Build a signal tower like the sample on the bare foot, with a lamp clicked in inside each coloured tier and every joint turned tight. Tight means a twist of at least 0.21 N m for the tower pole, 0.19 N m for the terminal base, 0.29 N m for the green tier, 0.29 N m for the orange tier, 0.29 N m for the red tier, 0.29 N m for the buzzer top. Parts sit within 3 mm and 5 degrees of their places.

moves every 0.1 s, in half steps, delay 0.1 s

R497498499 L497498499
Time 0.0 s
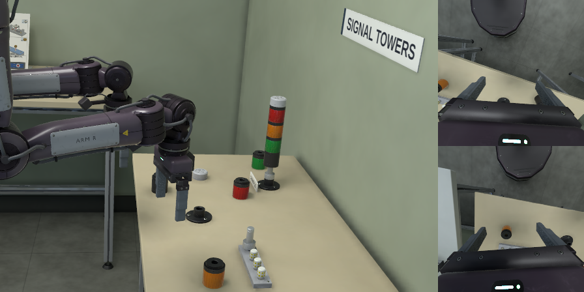C520 R485648547500600500458500591110e410600497 L445648614500600500458500591110e358600591

L500498500
L509494499502504496500
L524486502507510491500
L540476504511516487500
L553468503515524482500
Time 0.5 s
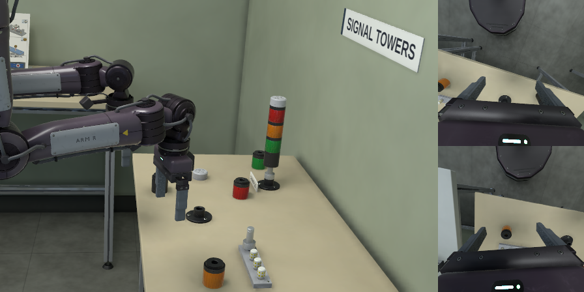C520 R485648547500600500458500591110e410600497 L448646614503600502461499592110e359600592

L566460501518532480500
L574452496522536478500
L577446489526542473500
L578444482528550472500
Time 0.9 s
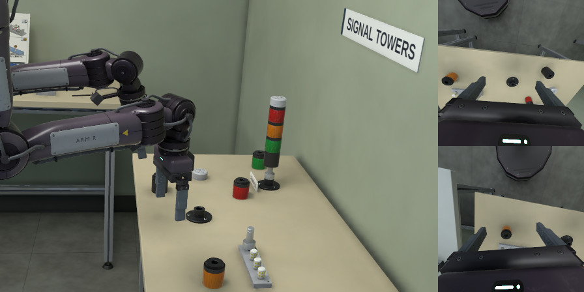C520 R485648547500600500458500591110e410600497 L462638614519597514482490598110e363599602

L574446475529554474500
L565452469531558477500
L550462463533562481500
L534476464535564484500
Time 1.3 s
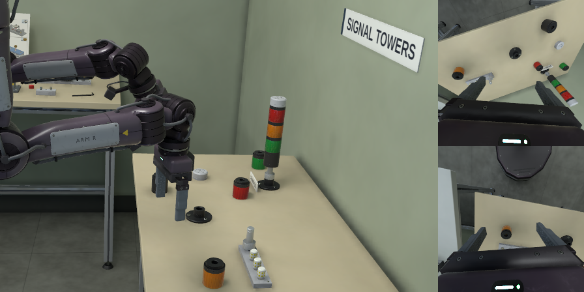C520 R485648547500600500458500591110e410600497 L479626609545587522518468593110e369595619

L514494469533566490500e521446590
L495512480533564497500e517438588
L475530496531562505500e508434581
L455546515528558512500e501428576
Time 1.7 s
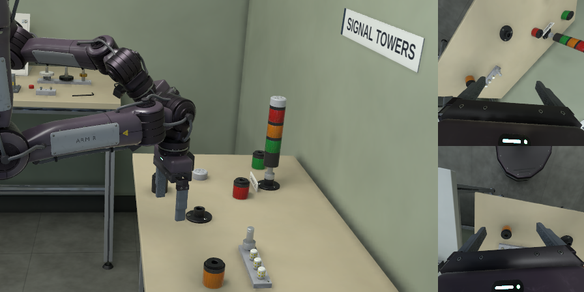C520 R485648547500600500458500591110e410600497 L483625603561578517554444562110e373583639

R499500498 L435558536527554519500e493424571
L417564556526548524500e486422566
L401562572519538528500e478422557
L389558584515532533500e473424549
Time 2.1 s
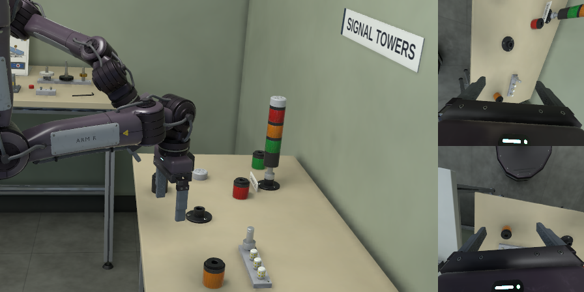C520 R485648547500600500458500591110e410600497 L470637611555583510580444522110e371566655

L379552590511526535500e468426540
L373544589509518534500e465432532
L370534583503512533500e460440523
L372526574500506532500e459448517
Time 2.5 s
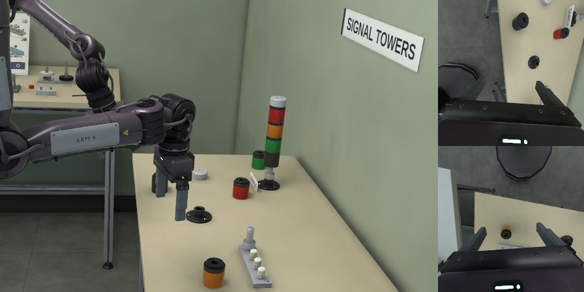C520 R485648547500600500458500591110e410600497 L444649630535593509594465500110e363550664

L378516561498502529500e460454512
L389510547495500526500e465462507
L398506535493498523500e467468503
L412504524495498519500e469476502
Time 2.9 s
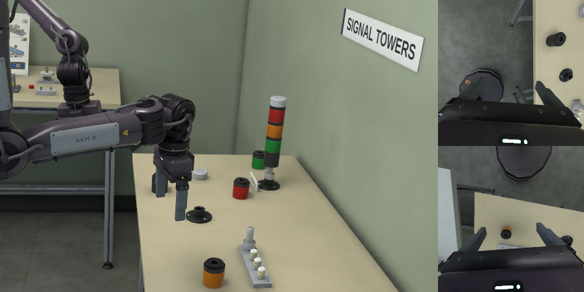C520 R485648547500600500458500591110e410600497 L417654645514599506599486498110e353539667

L428502515495498515500e478484499
L444500507494496510500e485488497
L463498504495496508500
L481498500
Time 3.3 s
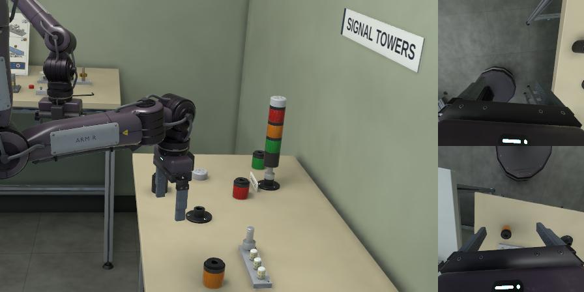C520 R485648547500600500458500591110e410600497 L400654649502600501600498500110e346534667

L493498500499500503500
hold
L501498497
hold
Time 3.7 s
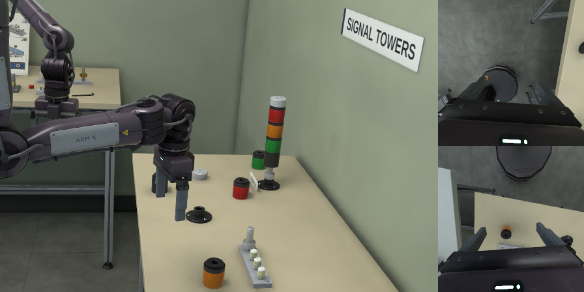C520 R485648547500600500458500591110e410599497 L398654649500600500600500501110e345534667

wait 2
L497498495
hold
L500496496
hold
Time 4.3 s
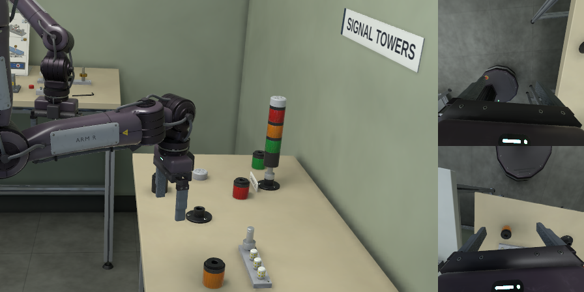C520 R485648547500600500458500591110e410599497 L397654649500600500600500501110e345534667

L499498498
hold
B501502499
B505507495
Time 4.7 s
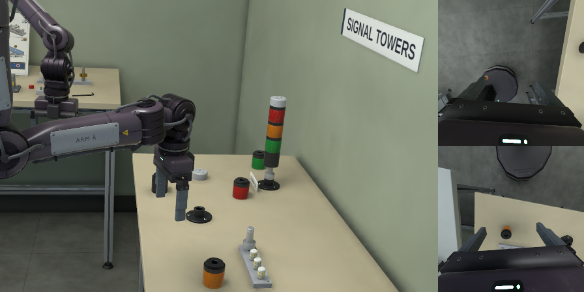C520 R485648547500600500458500591110e410599497 L397654649500600500600500501110e345534667

B511515489
B516522484
B521528480
B526534476
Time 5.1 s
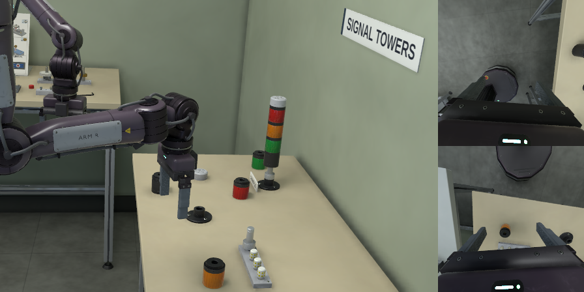C520 R487648551500600500461500592110e411599503 L403654656500600500600500497110e351534675

B530540472
R497498499 B533544469
B536548466
B538551463
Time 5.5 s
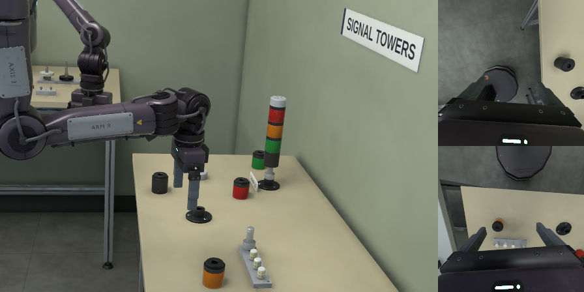C520 R493648563500600500469500595110e412599520 L419654675500600500599500488110e367534696

B540552462
B541553461
B541554461
B540554461
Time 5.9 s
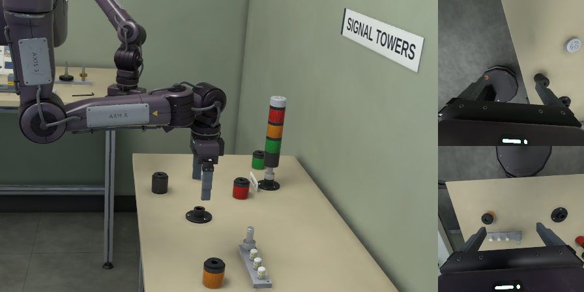C520 R502648577500600500481500598110e417599543 L443654697500600500597500476110e393534724

B539552463
B537549465
B535545467
B531541470
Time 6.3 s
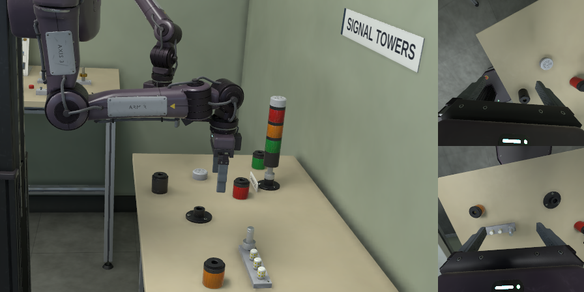C520 R513648589500600500492500600110e424599566 L467654715500600499594500466110e421534748

B527536474
B523531478
B518525482
B513518487
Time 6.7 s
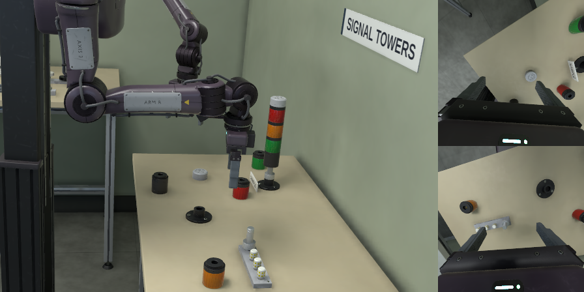C520 R521648596500600500500500600110e431599581 L485654725499600500591500458110e443534762

B508510493
hold
hold
hold
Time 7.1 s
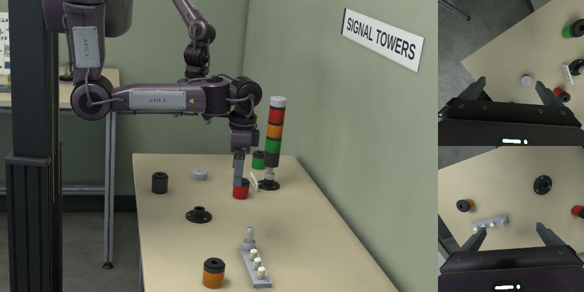C520 R523648598500600500502500600110e433599586 L489654728499600500590500457110e450534767

hold
hold
hold
hold
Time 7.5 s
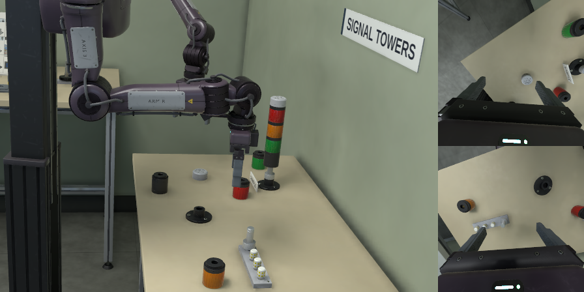C520 R523648598500600500502500600110e433599585 L489654728500600500590500457110e450534767

hold
hold
hold
hold
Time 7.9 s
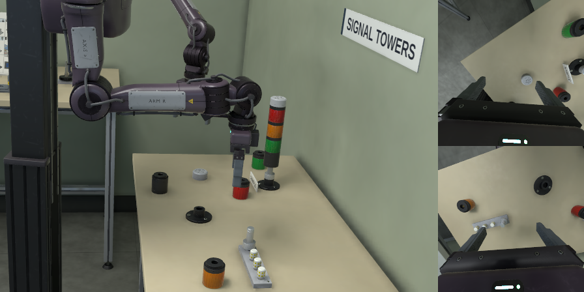C520 R523648598500600500502500600110e433599585 L489654727500600500590500457110e450534767

R499506498e504508500 L499506498e503508498
R499520498e504520500 L499520498e503522498
R499532498e504534500 L499532498e502534499
R499542498e504540500 L497540499e503542498
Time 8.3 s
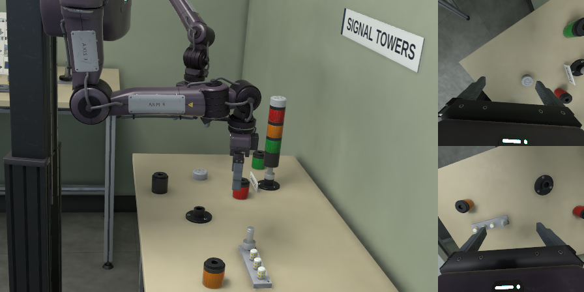C520 R523651598500600500502500600110e433601585 L489658728500600500590500457110e451536767

R497550499e503542498 L499550498e508546498
R496548498e503540498 L498548497e508546498
R496542498e503540501 L496540498e503542498
R499538498e504540500 L497536499e502540499
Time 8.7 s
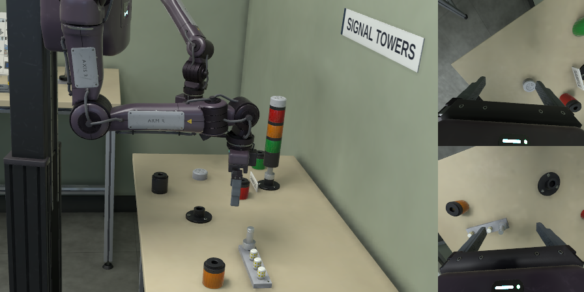C520 R523662598500600500502500600110e433611585 L489668727500600500590500457110e451546766

R499538498e504540500 L497538499e502542499
R498538497e504540500 L497538499e502542499
R496538498e503540501 L499538498e502540499
R497540499e503540501 L499538498e503542498
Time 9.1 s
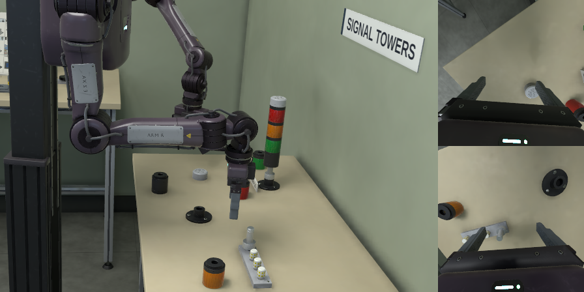C520 R523671598500600500502500600110e433620585 L489677727500600500590500457110e451554766

R499540498e504540500 L499538498e502542499
R499538498e504540500 L499536498e502540499
R497536499e503540501 L497536499e502540499
R497534499e504540502 L497534499e500538500
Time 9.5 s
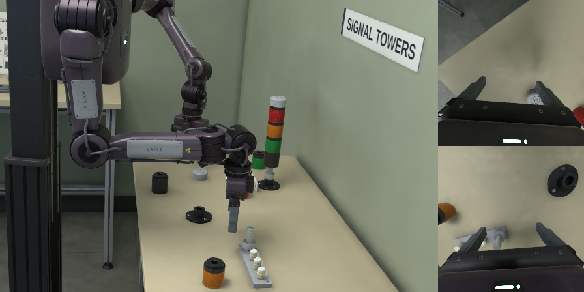C520 R523680598500600500502500600110e433629585 L489686727500600500590500457110e451564766

R499526498e505540504 L497526499e497536502
R499514498e505524501 L499514498e498522501
hold
hold
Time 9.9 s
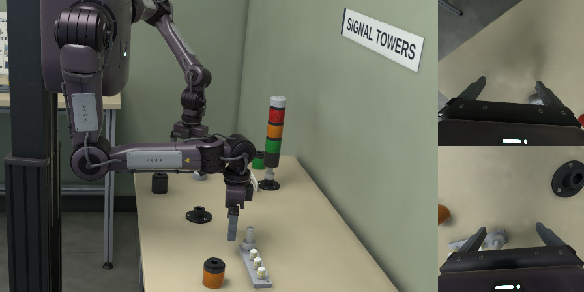C520 R523684598500600500502500600110e434636585 L489691728500600500590500457110e450570767

hold
hold
L492490482500500500460
L484482461500498500460
L478472439500488500460
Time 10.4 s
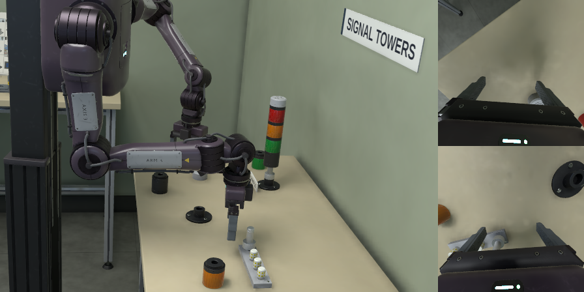C520 R523684598500600500502500600110e433636585 L488690726499600499590500457110e450570767

L470462418500478500500
L463456406502468499465
L462454400502460499500
L461454398500456500500
